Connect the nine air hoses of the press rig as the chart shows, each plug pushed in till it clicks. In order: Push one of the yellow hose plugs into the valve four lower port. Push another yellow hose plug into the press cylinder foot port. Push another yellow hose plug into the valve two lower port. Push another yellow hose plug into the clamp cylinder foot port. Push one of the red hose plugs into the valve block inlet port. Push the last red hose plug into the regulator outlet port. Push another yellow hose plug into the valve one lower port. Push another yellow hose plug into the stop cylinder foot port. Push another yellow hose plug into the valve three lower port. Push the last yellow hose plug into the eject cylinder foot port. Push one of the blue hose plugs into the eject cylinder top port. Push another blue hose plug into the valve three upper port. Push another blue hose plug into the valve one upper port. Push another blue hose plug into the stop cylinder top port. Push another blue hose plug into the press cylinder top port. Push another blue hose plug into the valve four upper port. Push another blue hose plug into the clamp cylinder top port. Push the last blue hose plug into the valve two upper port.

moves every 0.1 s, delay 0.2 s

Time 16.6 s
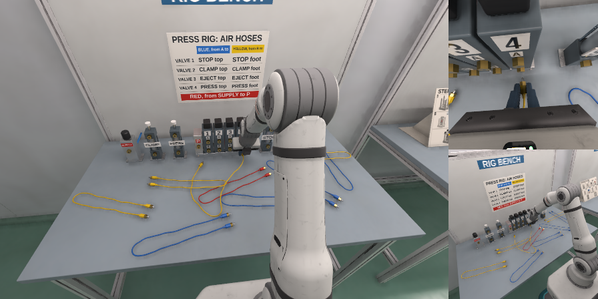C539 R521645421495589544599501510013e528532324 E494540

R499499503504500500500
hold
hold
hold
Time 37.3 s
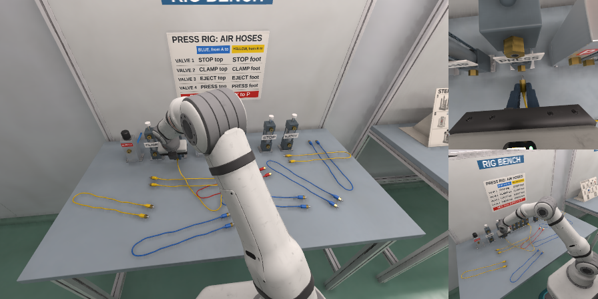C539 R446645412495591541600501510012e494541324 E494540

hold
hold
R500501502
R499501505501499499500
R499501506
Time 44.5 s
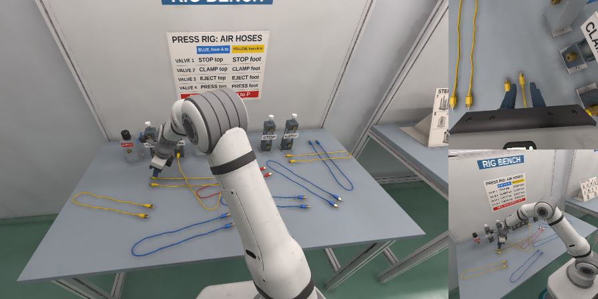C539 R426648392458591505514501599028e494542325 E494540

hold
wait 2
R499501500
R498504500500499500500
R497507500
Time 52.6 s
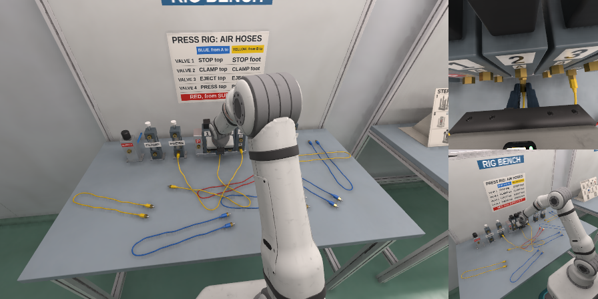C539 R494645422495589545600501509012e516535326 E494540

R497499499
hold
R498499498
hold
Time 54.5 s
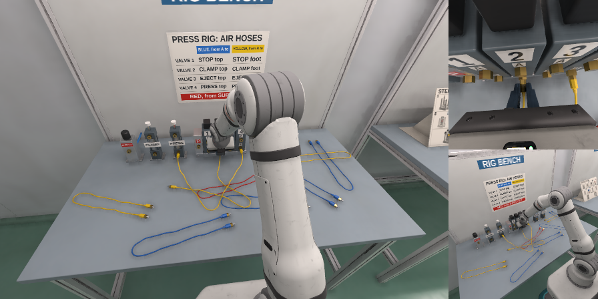C539 R494645421494588547599501510012e516534325 E494540

hold
hold
hold
hold
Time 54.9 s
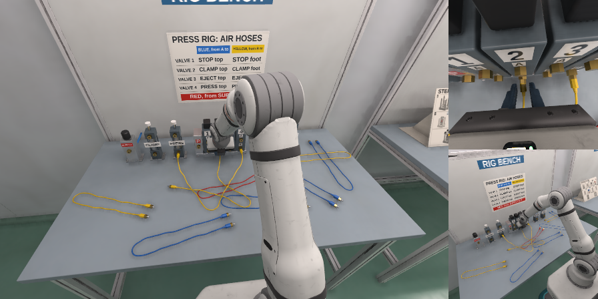C539 R494646421494588547599501510028e516534325 E494540

hold
R501491497
R500483492500499500500
R497480480500496500500
R492484471499492500500
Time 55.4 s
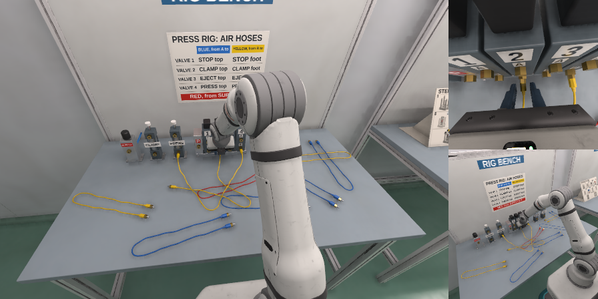C539 R494642420494588547599501510028e517532322 E494540

R485489471498487499500
R480494477498483499500
R478497482498482500500
R477497483498481500500
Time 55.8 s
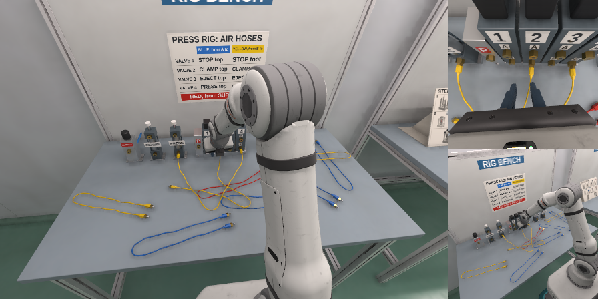C539 R488637409487589543596501528028e518527313 E494540

R476497483498481499500
R476499482499482499500
R476499482499482500500
R477499483499481500500
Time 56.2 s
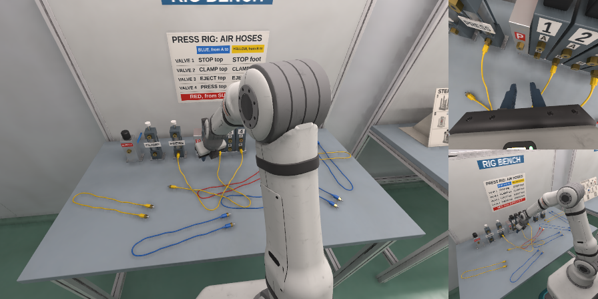C539 R478636401477590536585501553028e517526311 E494540

R478501482499481500500
R478504480500481500500
R478506480500482500500
R477508482500482500500
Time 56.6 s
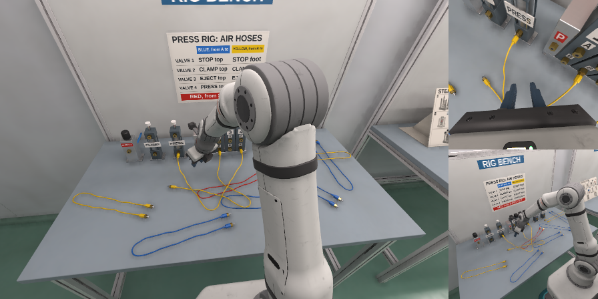C539 R468637394468591528567501575028e515526309 E494540

R476511484500481500500
R477512484500481500500
R477513483500482500500
R477514484500482500500
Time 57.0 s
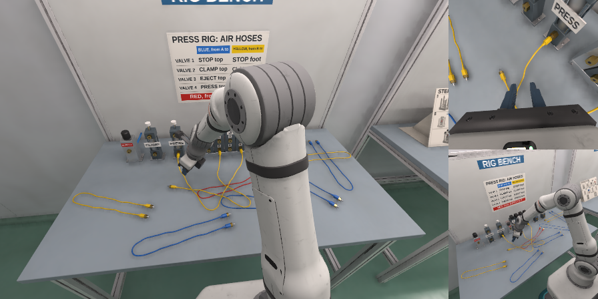C539 R458641386462591518543500590028e511527311 E494540

R481514486499484500500
R486512489499488500500
R490508492500492501500
R494505495500495501500
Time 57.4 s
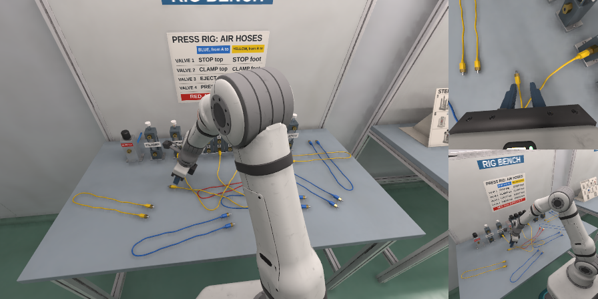C539 R449647380459591508522501598028e507530315 E494540

R498503497500497500500
hold
hold
hold
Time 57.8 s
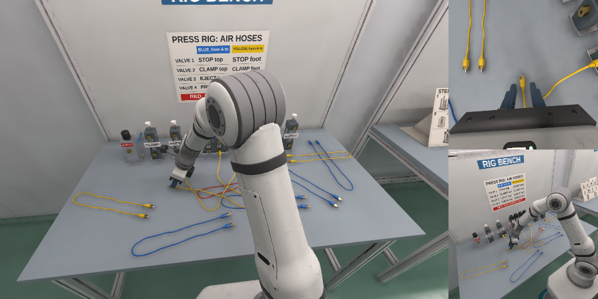C539 R448649379458591506516501599028e506531316 E494540

hold
R498502500
R497505500
R496510500
R496512500
R496511500
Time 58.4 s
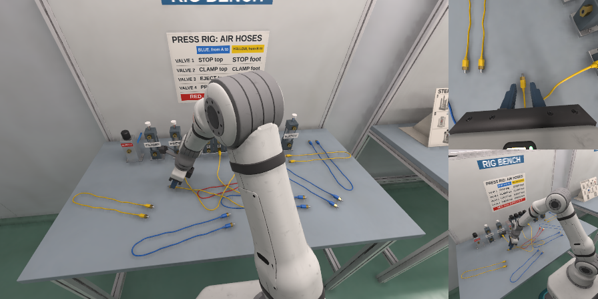C539 R447650379458591506516501599028e504532317 E494540

R497508499
R498505499
R498504500
hold
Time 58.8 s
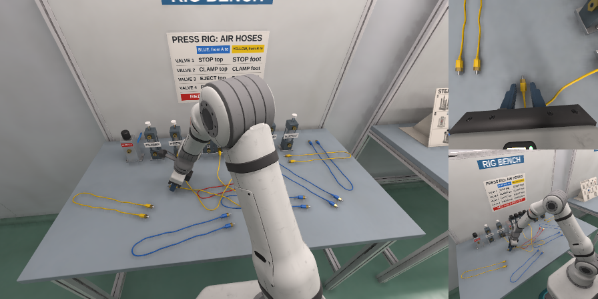C539 R445655379458591506516501599028e503534319 E494540

hold
hold
R500500500500499500472
hold
R501500500500500500500
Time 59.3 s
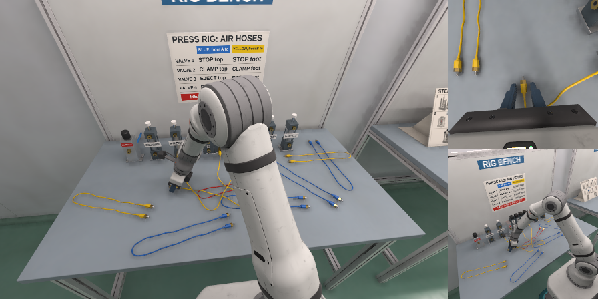C539 R445655379458591506516501599028e502534319 E494540

hold
hold
hold
hold
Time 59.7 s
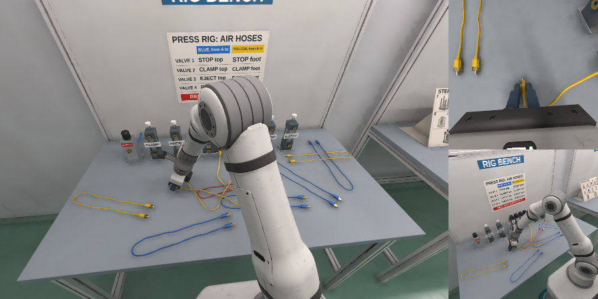C539 R445656379458591506516501599013e502534319 E494540

hold
hold
hold
R498493501500504500500
R496485502500508500500
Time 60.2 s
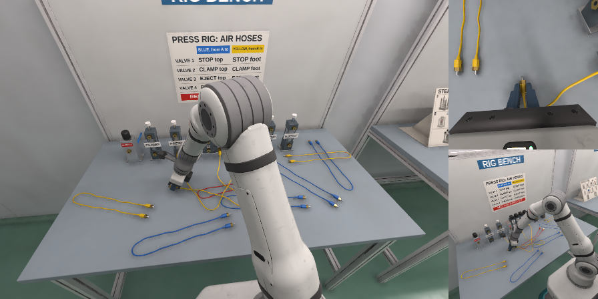C539 R445655379458591506516501599012e502534319 E494540

R492479503500512500500
R489478505500516500500
R486482507500518500500
R485487509500518500500
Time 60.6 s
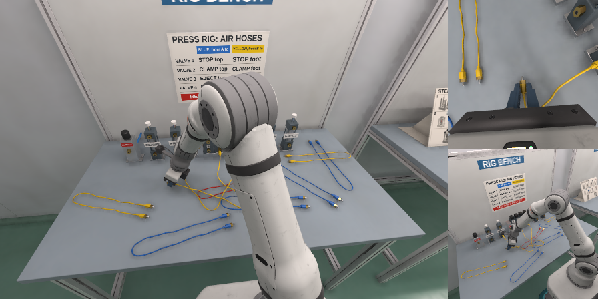C539 R442648380460591513533501594012e503531314 E494540

R483490511500518500500
R482492512500518500500
R483493512501518501500
R484495513501519501500
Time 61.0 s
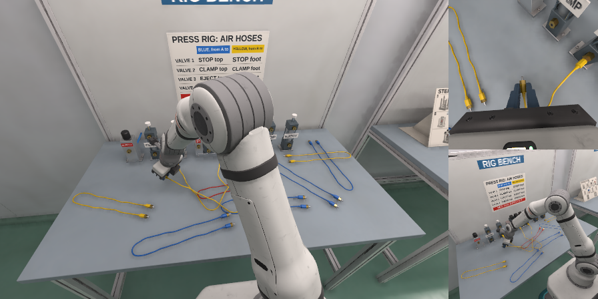C539 R435643385465591523557501582012e499532312 E494540

R485497514500519500500
R486498515500519500500
R488498515500519500500
R490499514500518501500
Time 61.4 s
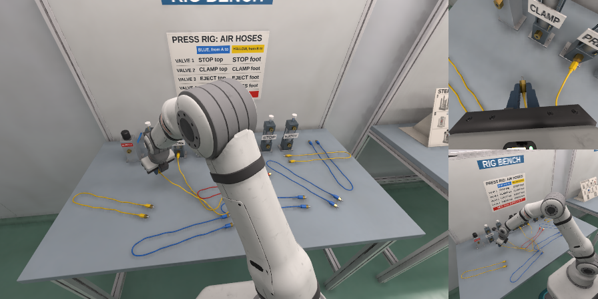C539 R429642390473591532577501564012e494535313 E494540

R492500513501518501500
R494500512502519501500
R494500511502519501500
R493501511503518501500
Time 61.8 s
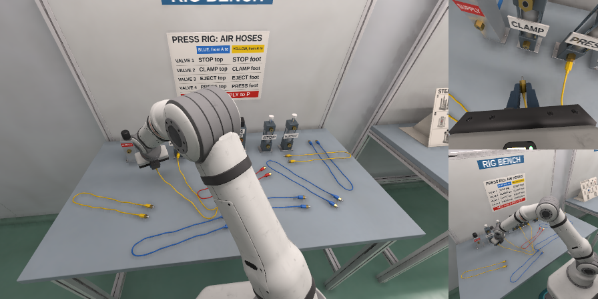C539 R425641396482590540592501540012e489538315 E494540

R492503514503518501500
R492505517503517501500
R491507521502511501500
R490507522501505500500
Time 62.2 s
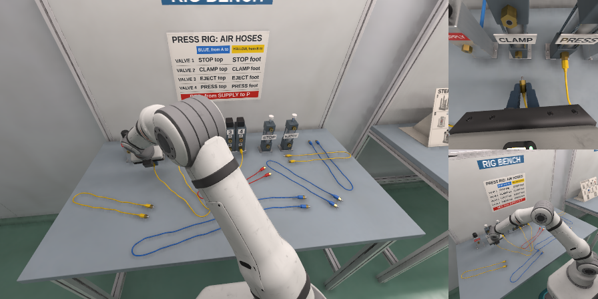C539 R422643402492588547599501515012e483544318 E494540

R492506518
R495504511501500500500
R499502505
hold
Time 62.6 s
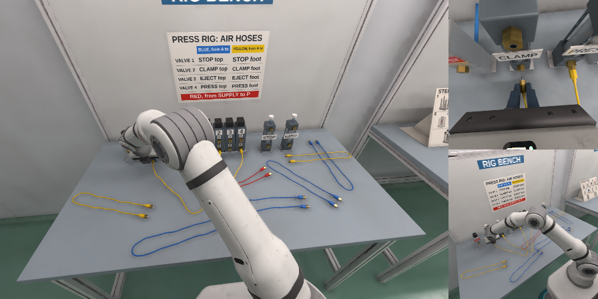C539 R419646409494588548599501510012e479550323 E494540

hold
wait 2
R499499502
R499499503
R499500503
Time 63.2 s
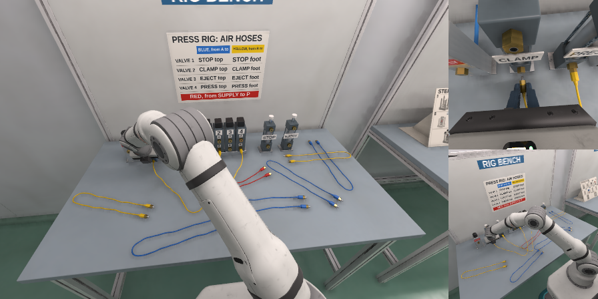C539 R419646410494587548599501510012e479551323 E494540

R499500503
R500499503
R500499504
R499499505
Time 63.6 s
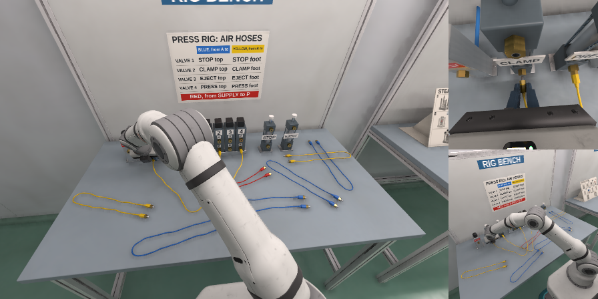C539 R418645412494587548599501510012e478552324 E494540

R499499506
R499499505
hold
hold
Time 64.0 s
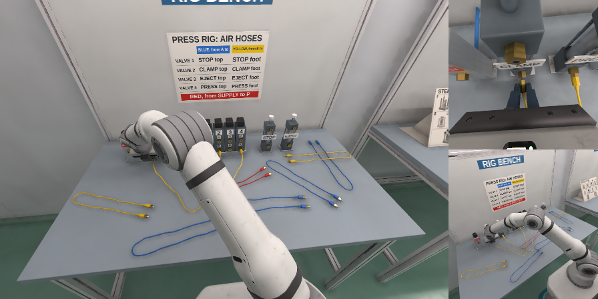C539 R418645413495588548599501510012e478553325 E494540

R499499505
R499499507
R498499508
R498499508501500501500
R499499507
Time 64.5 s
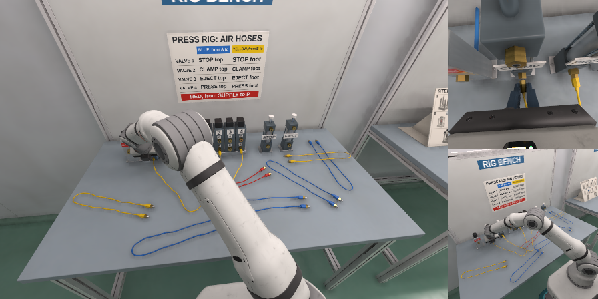C539 R418645414495588547599501510012e478553326 E494540

R499499507
hold
hold
hold
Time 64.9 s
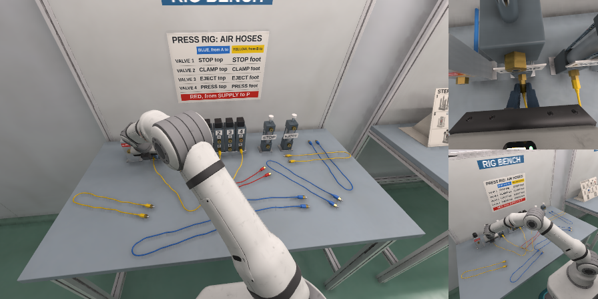C539 R418645414495588546600501510012e478554327 E494540

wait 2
R499500504
R500500500
R500500499
R500500498
R500500497
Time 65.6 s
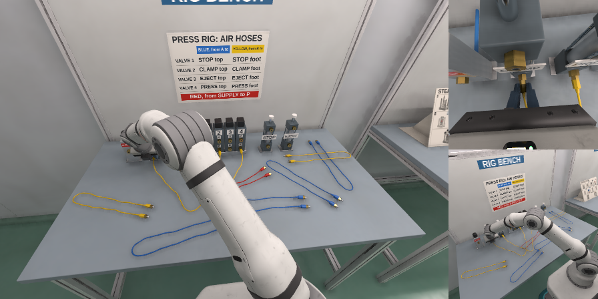C539 R418645414494588548599501510012e478553325 E494540

R500500496
hold
hold
hold
